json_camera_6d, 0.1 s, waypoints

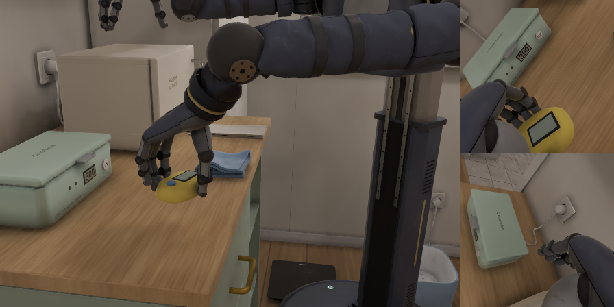R -191 -266 902, 0 95 32, -82 18 -54, 96, tips 15 -12 123, 21 106 124, 4 106 125, -13 107 122, -28 104 102. L -71 43 655, 0 95 32, 83 18 -52, 53, tips 15 -13 124, 21 -81 125, 4 -80 125, -13 -76 122, -27 -76 109. Camera 329, 0 -95 -32
{"right": {"position": [-0.191, -0.266, 0.902], "rotation": [0.575, 0.263, -0.775, -0.818, 0.185, -0.544], "gripper": 0.096, "thumb": [0.015, -0.012, 0.123], "index": [0.021, 0.106, 0.124], "middle": [0.004, 0.106, 0.125], "ring": [-0.013, 0.107, 0.122], "little": [-0.028, 0.104, 0.102]}, "left": {"position": [-0.071, 0.043, 0.655], "rotation": [0.552, -0.267, 0.790, 0.834, 0.177, -0.522], "gripper": 0.053, "thumb": [0.015, -0.013, 0.124], "index": [0.021, -0.081, 0.125], "middle": [0.004, -0.080, 0.125], "ring": [-0.013, -0.076, 0.122], "little": [-0.027, -0.076, 0.109]}}

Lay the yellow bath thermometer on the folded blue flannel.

{"right": {"position": [-0.191, -0.267, 0.902], "rotation": [0.575, 0.264, -0.775, -0.818, 0.184, -0.545], "gripper": 0.096, "thumb": [0.015, -0.012, 0.123], "index": [0.021, 0.106, 0.124], "middle": [0.004, 0.106, 0.125], "ring": [-0.013, 0.107, 0.122], "little": [-0.028, 0.104, 0.102]}, "left": {"position": [-0.069, 0.040, 0.663], "rotation": [0.548, -0.265, 0.794, 0.837, 0.175, -0.519], "gripper": 0.038, "thumb": [0.015, -0.030, 0.122], "index": [0.020, -0.070, 0.124], "middle": [0.004, -0.074, 0.124], "ring": [-0.012, -0.075, 0.121], "little": [-0.027, -0.076, 0.109]}}
